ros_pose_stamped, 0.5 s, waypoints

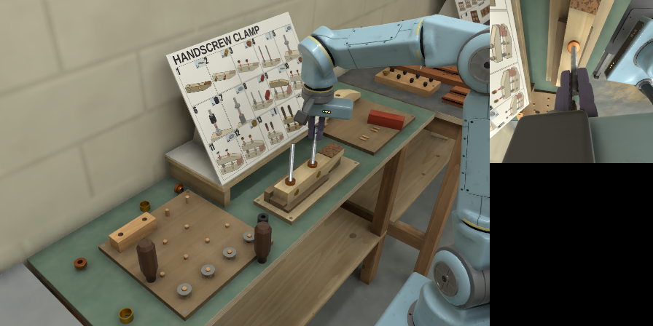R 464 -42 146, 0 -1 -100, -90 -44 1, 8. Base. Camera 15 723 665, 54 -62 -57, -76 -65 0
pose: {position: {x: 0.4637, y: -0.0419, z: 0.1461}, orientation: {x: 0.847, y: -0.531, z: 0.002, w: 0.005}}
gripper: {position: 0.0083}
base: {forward: 0.0000, left: 0.0000, turn_left: 0.000}

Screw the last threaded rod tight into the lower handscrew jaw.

pose: {position: {x: 0.4647, y: -0.0443, z: 0.1448}, orientation: {x: 0.490, y: -0.872, z: -0.001, w: 0.002}}
gripper: {position: 0.0000}
base: {forward: 0.0000, left: 0.0002, turn_left: 0.000}
